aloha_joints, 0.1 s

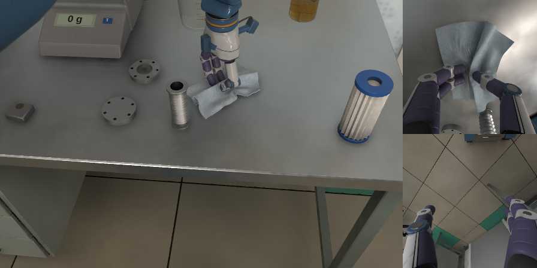R joints 117 0 66 0 -50 -90, 659 -225 92, 0 0 -100, 0 100 0, 126, tips 0 -75 146, 12 74 147, -12 74 147. L joints 103 21 51 -6 -51 64, 646 422 14, -1 1 -100, -17 -99 -1, 12, tips 0 13 140, 12 -16 143, -12 -16 143. Torso joints 783. Camera 252 -32 565, 38 52 -77, 78 -63 -4
[1.803, 0.364, 0.891, -0.111, -0.884, 1.114, 0.09, 0.000, 0.013, 0.140, 0.012, -0.016, 0.143, -0.012, -0.016, 0.143, 2.042, 0.000, 1.150, 0.000, -0.878, -1.571, 1.00, 0.000, -0.075, 0.146, 0.012, 0.074, 0.147, -0.012, 0.074, 0.147, 0.783]

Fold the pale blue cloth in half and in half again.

[1.800, 0.364, 0.887, -0.109, -0.886, 1.113, 0.13, 0.000, 0.017, 0.143, 0.012, -0.016, 0.145, -0.012, -0.017, 0.145, 2.040, -0.001, 1.146, 0.000, -0.879, -1.570, 1.00, 0.000, -0.075, 0.146, 0.012, 0.074, 0.147, -0.012, 0.074, 0.147, 0.783]
